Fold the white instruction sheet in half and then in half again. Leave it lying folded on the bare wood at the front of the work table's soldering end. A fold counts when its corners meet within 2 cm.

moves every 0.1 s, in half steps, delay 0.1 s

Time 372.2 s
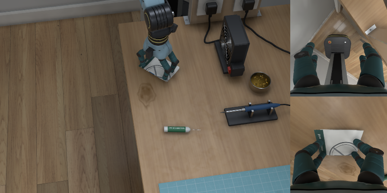C557 R507772462500600499580500439070t519457631i519543631m481543631r481457631e487691531 L606751555500600500441500419112t519566631i519434631m481434631r481566631e588700629

Rt500512500i500488500m500488500
Rt500501500i500497500m500495500r500504500
Rt500504499i500493499m500490499r500509499
Rt500504499i500493499r500510499
hold
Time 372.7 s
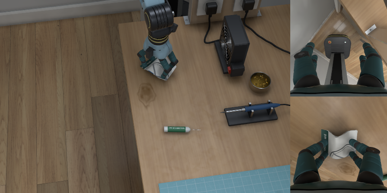C557 R507772462500600499580500439049t519468631i519532631m481536631r481463631e487691531 L606751555500600500441500419112t519566631i519434631m481434631r481566631e588700629

Rt500504500i500494499m500491499r500509499
Rt500503500i500495499m500492499r500509499
Rt500503500m500492499
Ri500498500m500494500
Rm500496500r500504500
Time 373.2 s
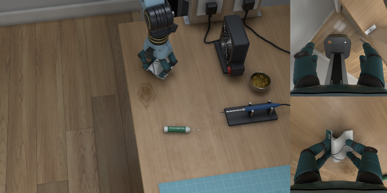C557 R507772462500600499580500439033t519474630i519524630m481528630r481471630e487691531 L606751555500600500441500419112t519566631i519434631m481434631r481566631e588700629

Ri500500501
Ri500501501m500498500r500502500
R499496503
R499486503r500501500
R499470503t500499500i500502500m500499500
R499456503t500497501i500504501m500502501r500498501
R499444503t500488501i500513501m500510501r500490501
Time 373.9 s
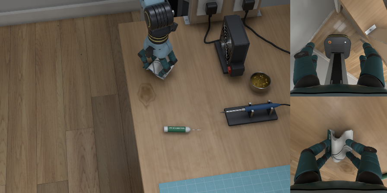C557 R507770462500600500580500439034t519474630i519525631m481527630r481472630e486691532 L606751555500600500441500419112t519566631i519434631m481434631r481566631e588700629

R499432503t500483501i500518501m500516501r500484501
R498424501t500489500i500511500m500510500r500490500
R498418501t500484500i500518500m500517500r500483500
R499416503t500493499i500509499m500509499r500492499
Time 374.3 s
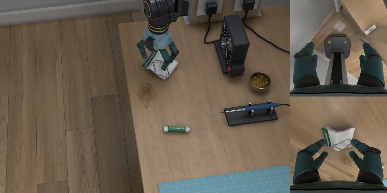C557 R507759462500600499580499439063t519460631i519539632m481539632r481461632e482689533 L606751555500600500441500419112t519566631i519434631m481434631r481566631e588700629

R501414502t500483500i500518500m500518500r500482500
R499428503t500481499i500520499m500520499r500480499
R499456503t500483500m500517500
hold
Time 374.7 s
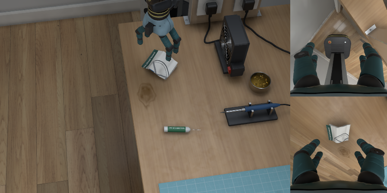C557 R507745462500600499580499439097t519443632i519556632m481556632r481444632e479687534 L606751555500600500441500419112t519566631i519434631m481434631r481566631e588700629

Rt500498500
Ri500501500r500499500
hold
hold
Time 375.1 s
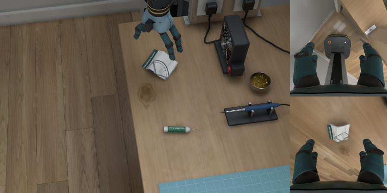C557 R507743462500600500580500439112t519434631i519566631m481566631r481434631e478687533 L606751555500600500441500419112t519566631i519434631m481434631r481566631e588700629

R499504503t500503501i500494502m500495502r500506502
R498510501t500512504i500480505m500481505r500520505
R498514501t500505500i500495500m500496500r500505500
R498514501t500508499i500493499m500494498r500507499
R499514503t500501499i500502499m500503499r500498499
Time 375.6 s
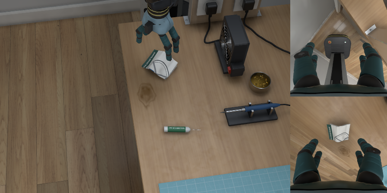C557 R507745462500600500580500439098t519442633i519555634m481556634r481444633e479687533 L606751555500600500441500419112t519566631i519434631m481434631r481566631e588700629

R499512503t500510502i500483502m500483502r500518502
R499512503t500502499i500499499m500495499r500502499
R498514501t500507499i500494498m500495498r500506498
R498514501t500505498i500498497m500499497r500502497
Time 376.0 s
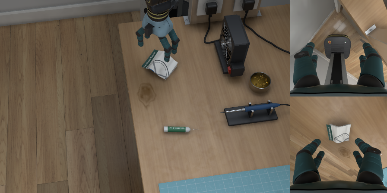C557 R507747462500600500580500439084t519448633i519548634m481549634r481452634e479687533 L606751555500600500441500419112t519566631i519434631m481434631r481566631e588700629

R498514501t500501499i500498499m500499499r500502499
R499514503t500514500i500478499m500478499r500522499
R499514503t500508500i500492500m500493500r500508500
R498512501t500510499i500497499m500492499r500504499
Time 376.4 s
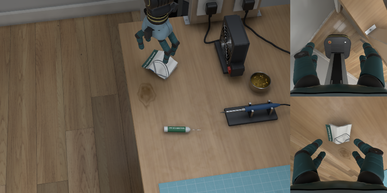C557 R506750461500600500580500439075t519453631i519545632m481545632r481456632e480688533 L606751555500600500441500419112t519566631i519434631m481434631r481566631e588700629

R497512502t500504499i500496499m500496499r500503499
R497514502t500505500
R498514504t500505500i500495500m500495500r500505500
R498514501t500505500i500495500m500495500r500505500
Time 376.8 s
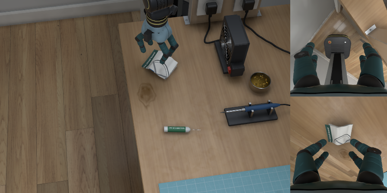C557 R506753461500600500580500440054t519464631i519535631m481535631r481465631e480688533 L606751555500600500441500419112t519566631i519434631m481434631r481566631e588700629

R498514501t500510500i500495500m500495500r500505500
R498514501t500505500i500495500m500495500r500505500
R499512503t500509500i500490500m500490500r500510500
R499512503t500505500i500490500m500495500r500510500
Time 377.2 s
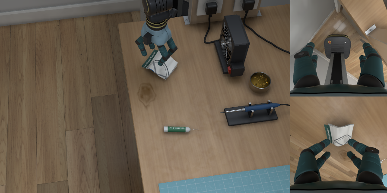C557 R506755461500600500580500439042t519472631i519530631m481530631r481470631e481688533 L606751555500600500441500419112t519566631i519434631m481434631r481566631e588700629

R499514503t500510500i500490500m500490500r500509500
R498514501t500505500i500495500m500495500r500505500
R498514501t500506500i500494500m500489500r500509500
R497514502t500505500i500495500m500495500r500505500
